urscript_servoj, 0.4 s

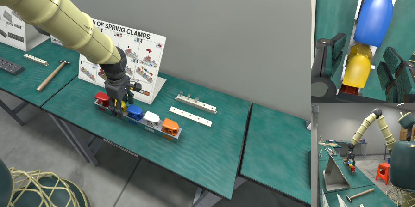R joints 153 4 8 120 -13 -34 90, 626 -174 71, 0 0 -100, -96 -28 0, 66. Torso joints 465. Base. Camera 377 -571 637, 48 42 -77, 67 -74 1
servoj([2.6745, 0.0623, 0.1450, 2.1009, -0.2209, -0.5938, 1.5770])
rq_move(105)
set_torso([0.465])
set_base([0.000, 0.000, 0.0000])

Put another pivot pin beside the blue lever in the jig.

servoj([2.6744, 0.0612, 0.1457, 2.1018, -0.2202, -0.5932, 1.5777])
rq_move(114)
